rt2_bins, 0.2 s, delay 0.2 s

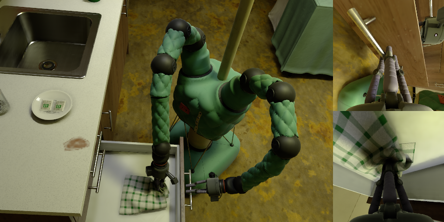R 527 142 507, 21 24 -95, -81 -50 -30, 9. L 432 250 515, 66 -67 -34, 24 -24 94, 19. Camera 983 509 1822, -48 -40 -78, -72 69 8

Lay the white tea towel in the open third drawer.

0 128 128 130 128 128 128 152 128 128 128 128 128 128 255
